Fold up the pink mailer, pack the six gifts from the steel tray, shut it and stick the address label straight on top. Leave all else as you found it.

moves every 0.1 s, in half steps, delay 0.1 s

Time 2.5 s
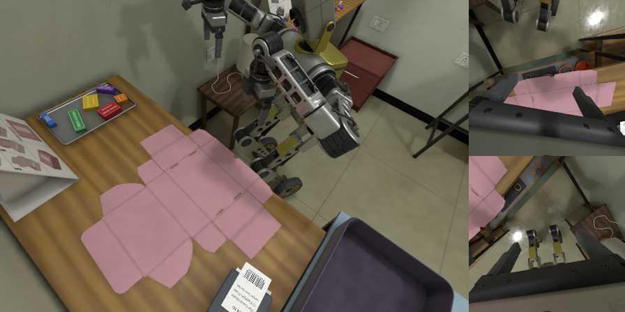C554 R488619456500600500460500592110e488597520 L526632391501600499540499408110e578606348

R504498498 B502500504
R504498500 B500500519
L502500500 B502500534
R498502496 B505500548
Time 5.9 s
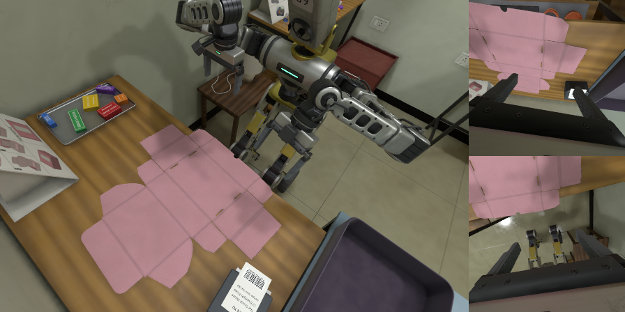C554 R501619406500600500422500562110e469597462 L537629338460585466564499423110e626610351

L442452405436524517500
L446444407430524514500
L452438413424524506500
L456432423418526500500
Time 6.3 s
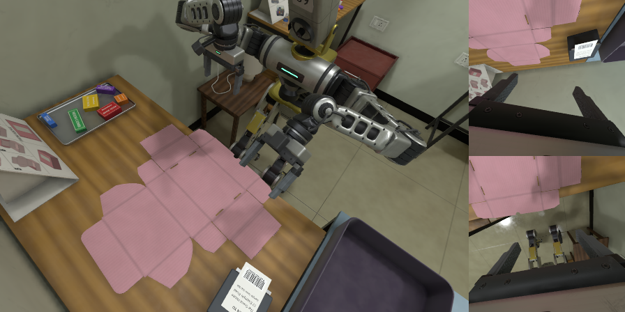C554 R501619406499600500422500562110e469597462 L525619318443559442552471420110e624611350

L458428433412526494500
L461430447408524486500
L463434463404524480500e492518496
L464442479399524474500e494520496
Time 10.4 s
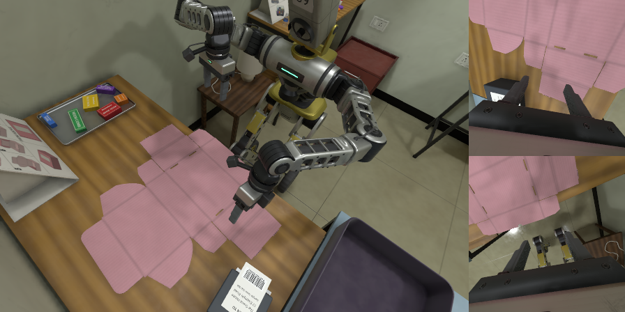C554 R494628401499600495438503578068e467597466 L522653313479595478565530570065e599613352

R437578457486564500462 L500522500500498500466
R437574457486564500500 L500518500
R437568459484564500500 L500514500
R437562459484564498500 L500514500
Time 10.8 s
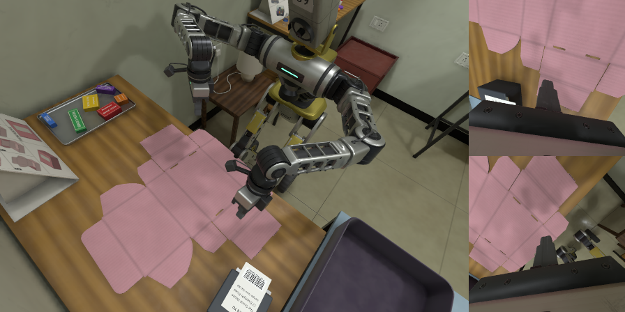C554 R481644392495599487480512597000e464603468 L522658312479595478565530570000e600615351

R437556459486562498500 L500514500
R437548459486562500500 L500514498
R437540461486564500500 L500514498
R437534461486564500500 L500512500
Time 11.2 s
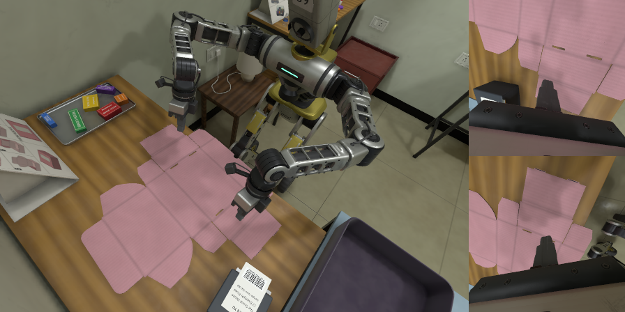C554 R467657383488597480526522594000e463609465 L522661312479595478565530570000e600616351

R439532463486562500500 L500512500
R453524469488548500500 L500510500
R476512485494524500500
hold
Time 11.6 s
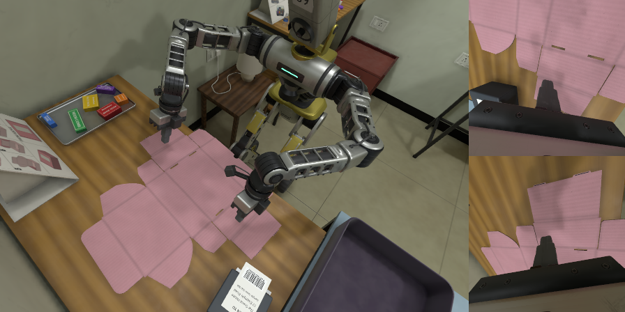C554 R455663376480595478563530572000e464613460 L522663312479595478565530570000e600618351

hold
hold
hold
R498524500 L498524500
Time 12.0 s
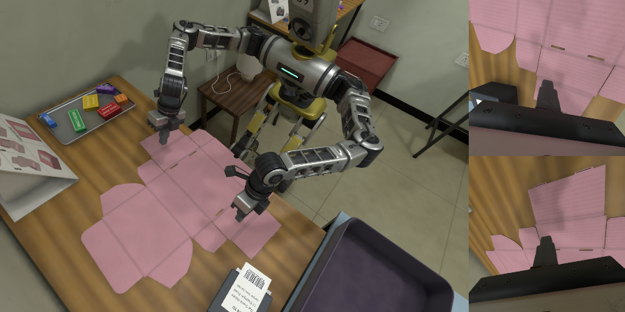C554 R454664375479595478565530570000e464613460 L522664312479595478565530570000e600618351

R496546498 L498546498
R496552498 L498552498
R498538498 L498540498
R498530500 L496530500498500500500
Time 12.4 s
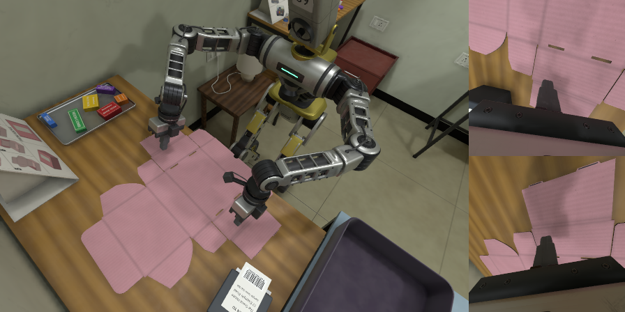C554 R454672375479595478565530570000e463616460 L521672312479595478565530570000e600621350

R498528500 L498528500
R500526500 L498526500
R500526500 L500526500
R500518500 L500520500
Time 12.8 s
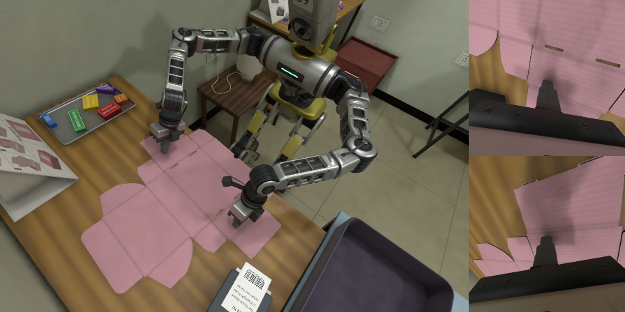C554 R454678375479595478565530570000e463619459 L521678312479595477565531570000e600624350

R500514500 L500516502
R500516508 L504516512502500498500
R502514516 L507516524
R505514530502498498500 L511516538502498498500
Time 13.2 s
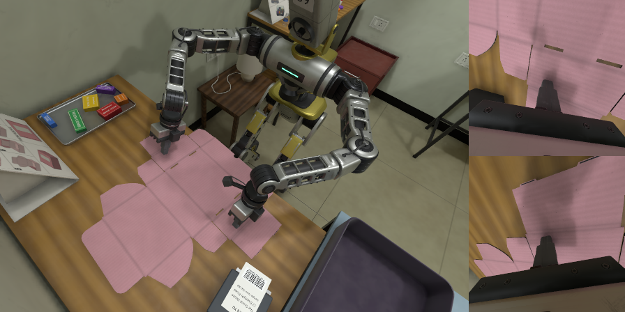C554 R454678376478595477564532570000e463620460 L521678313479595476564532570000e601624350

R507514538 L515518546
R509516544504496498500 L517518556504496496500
R509516548504496500500 L519518560506496496500
R509516554504496498500 L519520566506496496500
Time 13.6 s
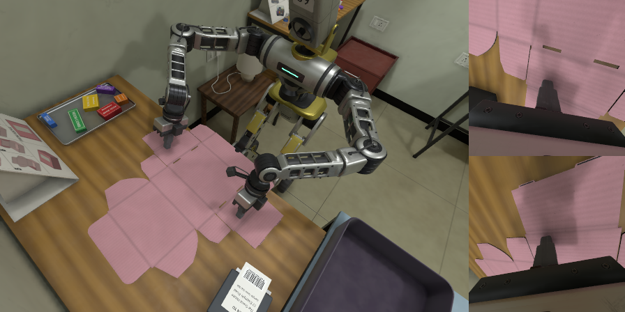C554 R455678382479595475563532571000e460619466 L524678321479595475562533571000e606623349

R509516556504496498500 L519518566
R509516554506496498500 L519518566504496498500
R509516552506496498500 L521520564506496498500
R509516550 L519518560
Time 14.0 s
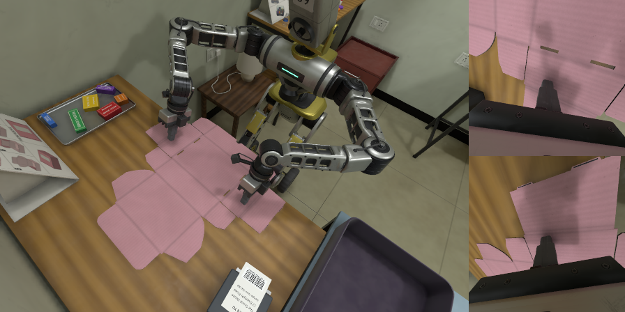C554 R457678392479595475560533573000e457619476 L528678333479594474560533573000e610622348

R507516546504498498500 L517520556506498496500
R507516538 L515520546506498496500
R505516530504498498500 L513518536
R502516518 L508518522
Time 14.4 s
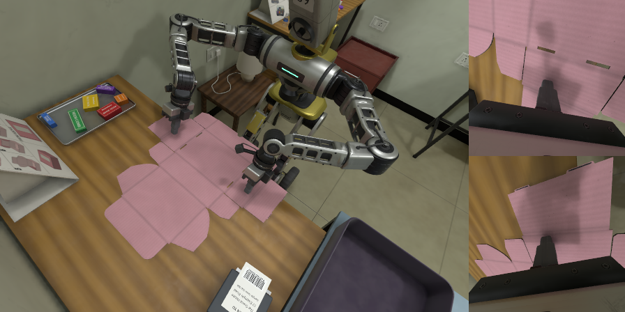C554 R458678400480594474559533574000e456620484 L530678343480595474559533574000e613622348

L504518512504500496500
hold
R500514506
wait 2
R500516508 L502516506
R502516510 L504516510
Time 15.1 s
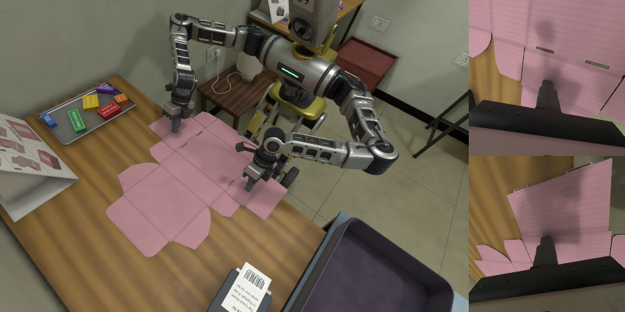C554 R459678401480595474559532574000e456620486 L531678344480595475559532574000e613622348

R502516516 L504516514
R502516518 L506516518
R502516518 L506516518
hold
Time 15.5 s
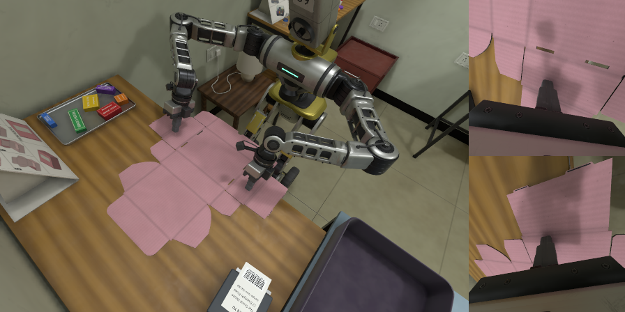C554 R459678402480594474559533574000e456620487 L531678345480595475558532575000e613622348

hold
R502516508506500498500
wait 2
R500516506
R500510506e500492496 L504510506e496492502
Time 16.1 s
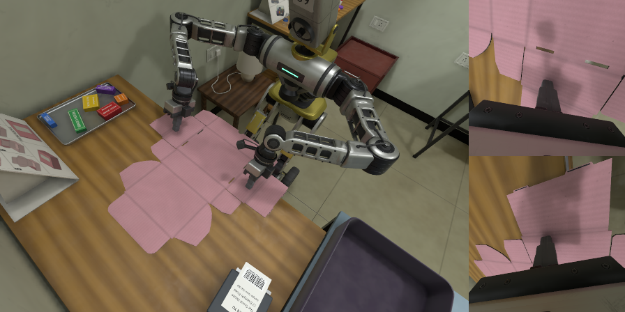C554 R459678403480595474559532574000e456620488 L531678346480595475559532575000e613622348

R500500506e500482498 L504500506e498482500
R500486506e500474500 L502486504e498474500
R500468502e500464500 L500468500e500466500
R500452500e500456500 L500452500e500456500
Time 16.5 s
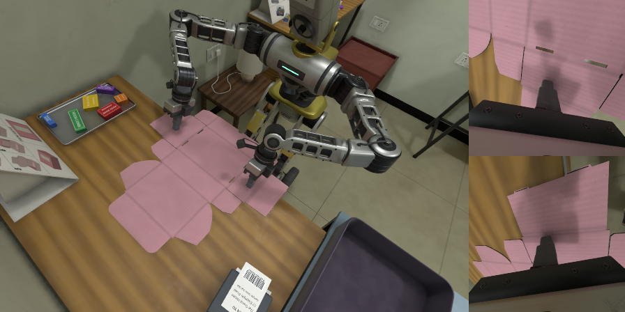C554 R459677404481595476559530575000e456617488 L532677347482595476559530575000e613619348

R500444498e500450500 L500442500e500450500
R500448500e500452500 L500448500e500450500
R500452500e500452500 L500452498e500452500
R500456500e500454500 L500456500e500454500
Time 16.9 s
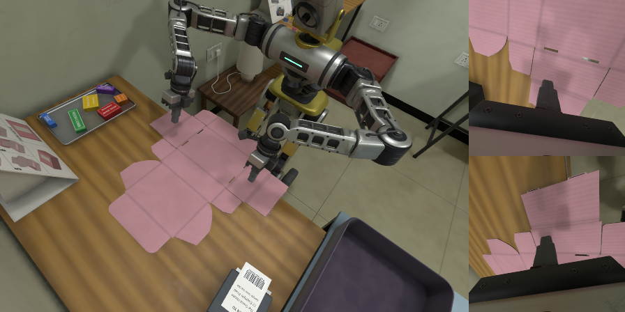C554 R459666404481595476559530575000e456607488 L532666347481595476559530575000e613608348

R500458500e500456500 L500456500e500456500
R500458500e500458500 L500458500e500458500
R500460500e500458500 L500462500e500460500
R500460500e500458500 L500460500e500460500
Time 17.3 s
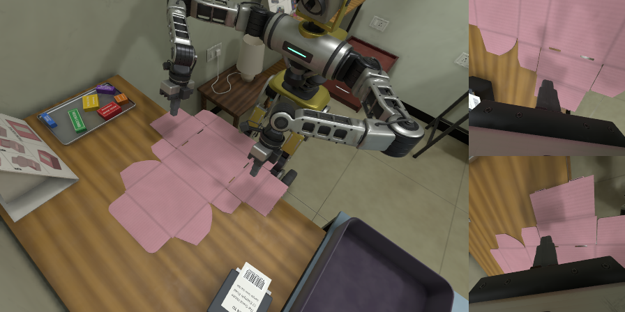C554 R459656404481595476559530575000e456597488 L532656347482595476559530575000e613599348

R502458500e500458500 L500460500e500458500
R502458500e500458500 L500458500e500458500
R500460500e500460500 L500460500e500458500
R500462500e500460500 L500460500e500460500
